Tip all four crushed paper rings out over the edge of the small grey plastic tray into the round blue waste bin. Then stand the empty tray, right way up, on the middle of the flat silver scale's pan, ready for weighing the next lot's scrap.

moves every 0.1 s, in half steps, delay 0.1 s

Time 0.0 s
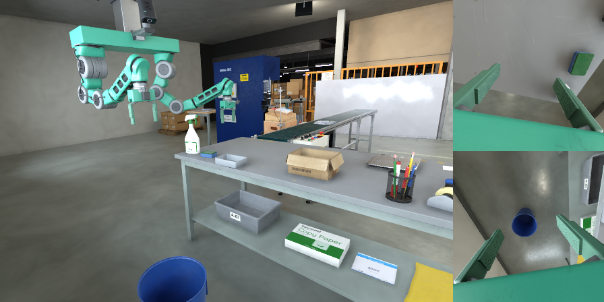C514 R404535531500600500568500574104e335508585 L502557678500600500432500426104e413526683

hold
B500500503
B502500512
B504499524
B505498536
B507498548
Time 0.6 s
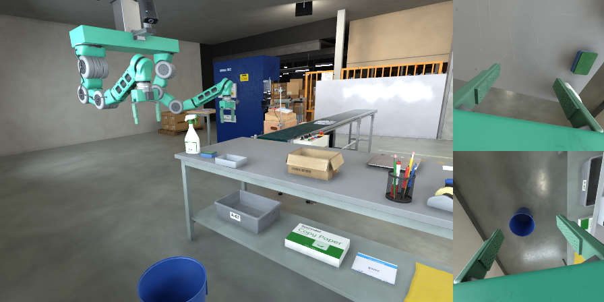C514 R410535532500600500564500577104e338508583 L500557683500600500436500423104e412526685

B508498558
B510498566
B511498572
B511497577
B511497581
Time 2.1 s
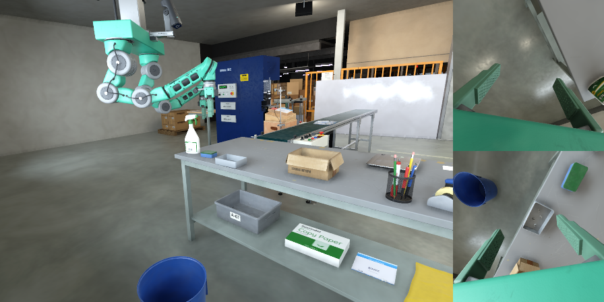C514 R480535582500600500499500600104e393508574 L450557756500600500501500400104e382526699

hold
hold
hold
hold
hold
R502500500500494500460
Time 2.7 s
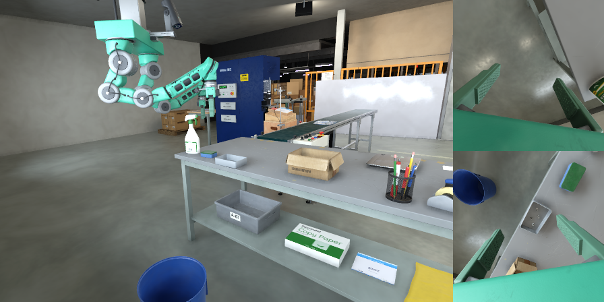C514 R480535583500600500498500600104e393508574 L450557756500600500502500400104e382526699

R502500499500488500460
R507500496500478500460
R510502494500468500500
R515504491500456500500e511506499
R517506492500448500460e513508499
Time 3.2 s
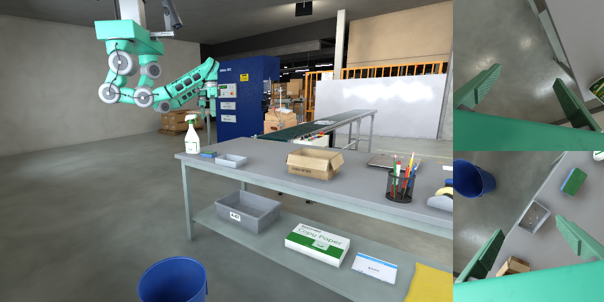C514 R482535582500600500480500598093e395507574 L450557756500600500502500400104e382526700

R519510490500444500460e517510498 Le500500500
R519512490500442500460e515510498 Le500496500
R519518490500442500461e513510499 Le500496500
R519520490500442498500e509504498
R519524488500442498500e507502498
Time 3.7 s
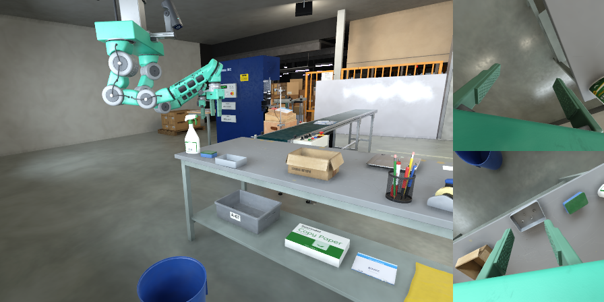C514 R487539580500600500435500576048e399509574 L450557756500600500502500400104e381526699

R519528488500442500500e509502498
R519532488498442500500e511506499
R519532490498442500500
R517538492500442500500
R517540492500442498500
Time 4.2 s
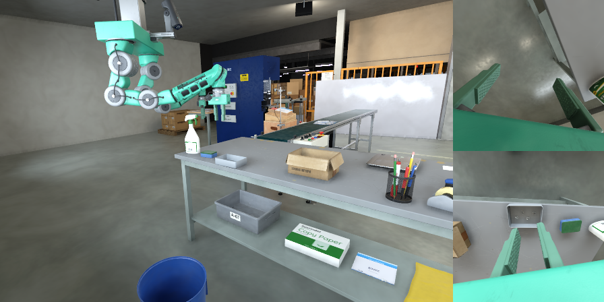C514 R491546577500600500407500538032e401510574 L450557756500600500502500400104e381526699

R515546491500442498500
R515548491500442500500
R515552491500442500500
R515558491500442500500
R512560493500442498500
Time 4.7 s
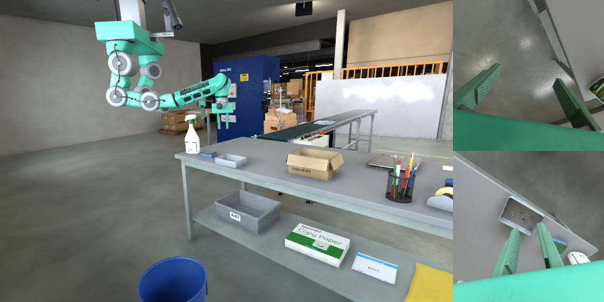C514 R495558575499600500401499486032e403512573 L450557756500600500502500400104e381526699

R512564495500442498500
R509568496500442498500
R509568496500444500500
R507562496498452500500e502504500
R505552497499462498500
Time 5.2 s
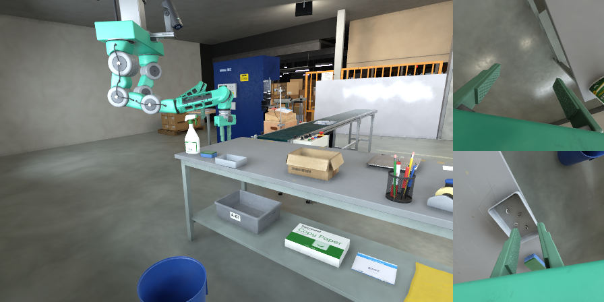C514 R498576574499600500423500436032e404516573 L450557756500600500502500400104e381526699

R502538500500474498500
R500526500500482500500
hold
R502502499
hold
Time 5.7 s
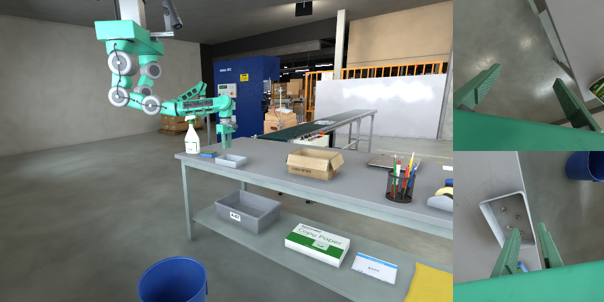C514 R499583573500600500436500423032e404517573 L450557756500600500502500400104e381526699

hold
hold
R500506500
R498516500502500499500
R496534499502502499500
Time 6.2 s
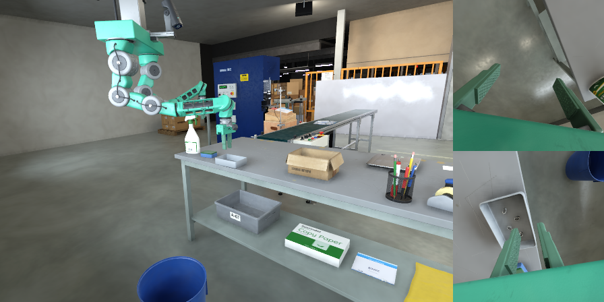C514 R499584573500600500436500423032e404518573 L450557756500600500502500400104e381526699

R495548497500504500500
R497554497500504500500
R500554498
R499554498500502500500
R500548498500502500468
